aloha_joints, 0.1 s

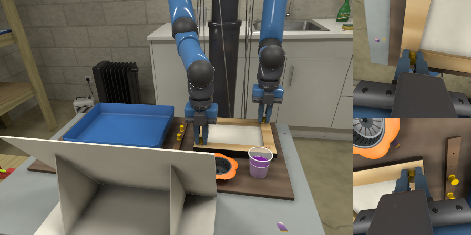R joints -18 43 42 0 -85 18, 640 -34 838, 1 0 -100, 0 -100 0, 14. L joints -6 9 98 0 -106 6, 484 172 839, 1 0 -100, 0 -100 0, 14. Torso joints 693. Base. Camera 1291 47 1297, -84 -21 -49, -20 98 -6
[-0.106, 0.156, 1.707, 0.002, -1.855, 0.107, 0.14, -0.314, 0.759, 0.738, -0.002, -1.490, 0.313, 0.15, 0.693, 0.000, 0.000, 0.000]

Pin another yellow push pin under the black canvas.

[-0.102, 0.162, 1.661, 0.002, -1.830, 0.104, 0.00, -0.313, 0.786, 0.644, 0.000, -1.435, 0.312, 0.00, 0.691, 0.000, 0.000, 0.000]
